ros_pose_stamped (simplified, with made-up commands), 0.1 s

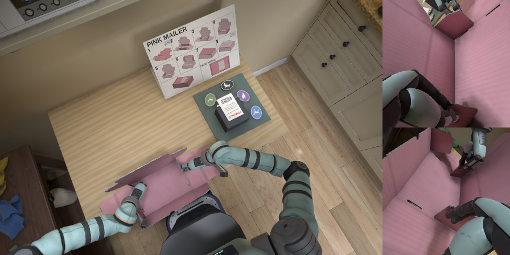R 351 -116 919, 0 0 -100, 26 97 0, 81, tips 13 -11 103, 18 87 105, 3 90 106. L 371 134 920, 17 14 -98, -64 76 -1, 0, tips 13 -33 104, 14 -41 105, 5 -38 53. Base. Camera 262 -54 1940, 24 -12 -96, -45 -89 0
right_pose: {position: {x: 0.3513, y: -0.1155, z: 0.9194}, orientation: {x: -0.130, y: -0.992, z: 0.001, w: 0.000}}
right_gripper: {position: 0.0806}
right_thumb: {thumb_x: 0.0129, thumb_y: -0.0108, thumb_z: 0.1032}
right_index: {index_x: 0.0180, index_y: 0.0874, index_z: 0.1048}
right_middle: {middle_x: 0.0032, middle_y: 0.0896, middle_z: 0.1056}
left_pose: {position: {x: 0.3709, y: 0.1342, z: 0.9196}, orientation: {x: -0.341, y: 0.933, z: 0.035, w: 0.104}}
left_gripper: {position: 0.0000}
left_thumb: {thumb_x: 0.0128, thumb_y: -0.0331, thumb_z: 0.1040}
left_index: {index_x: 0.0142, index_y: -0.0414, index_z: 0.1048}
left_middle: {middle_x: 0.0053, middle_y: -0.0379, middle_z: 0.0530}
base: {forward: 0.0000, left: 0.0000, turn_left: 0.000}

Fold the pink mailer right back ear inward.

right_pose: {position: {x: 0.3520, y: -0.1152, z: 0.9192}, orientation: {x: -0.129, y: -0.992, z: 0.001, w: 0.001}}
right_thumb: {thumb_x: 0.0124, thumb_y: -0.0114, thumb_z: 0.1027}
right_index: {index_x: 0.0180, index_y: 0.0885, index_z: 0.1045}
right_middle: {middle_x: 0.0032, middle_y: 0.0898, middle_z: 0.1050}
left_pose: {position: {x: 0.3709, y: 0.1345, z: 0.9123}, orientation: {x: -0.341, y: 0.934, z: 0.037, w: 0.102}}
left_thumb: {thumb_x: 0.0190, thumb_y: -0.0702, thumb_z: 0.0798}
left_index: {index_x: 0.0230, index_y: -0.0065, index_z: 0.0773}
left_middle: {middle_x: 0.0053, middle_y: -0.0379, middle_z: 0.0529}
